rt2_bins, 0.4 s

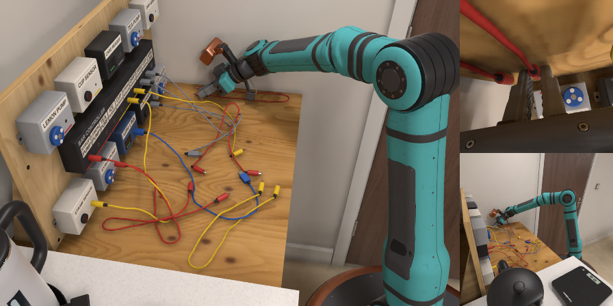R 437 -718 16, 75 -28 -60, 35 94 0, 12. Camera 555 428 738, -13 -75 -65, -98 18 -1

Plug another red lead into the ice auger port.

0 130 128 139 128 128 128 255
